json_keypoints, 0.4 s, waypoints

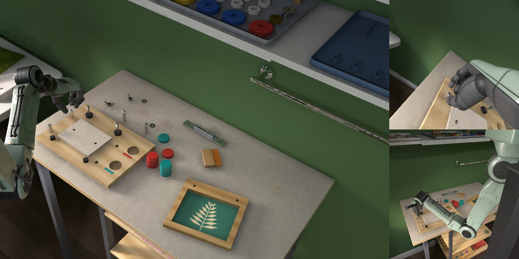R 472 386 83, 7 2 -100, 97 24 7, 22, tips 19 36 149, 31 77 150, 8 77 150, -13 49 80. Base. Camera 19 -813 1148, 48 54 -69, 77 -63 5
{"arm": {"points": [463.7, 383.1, 203.1, 451.5, 380.5, 81.9, 492.2, 390.8, 84.9], "thumb": [19.4, 35.6, 149.2], "index": [31.2, 76.6, 150.2], "middle": [8.5, 77.0, 149.9], "ring": [-13.4, 48.7, 79.5]}, "base": [0.0, 0.0, 0.000]}

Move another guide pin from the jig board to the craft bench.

{"arm": {"points": [464.5, 385.0, 177.8, 461.4, 384.6, 57.3, 483.6, 390.2, 58.9], "thumb": [19.5, 46.5, 149.3], "index": [30.2, 66.3, 150.3], "middle": [8.5, 68.1, 149.9], "ring": [-13.5, 48.7, 79.6]}, "base": [0.0, 0.0, -0.001]}
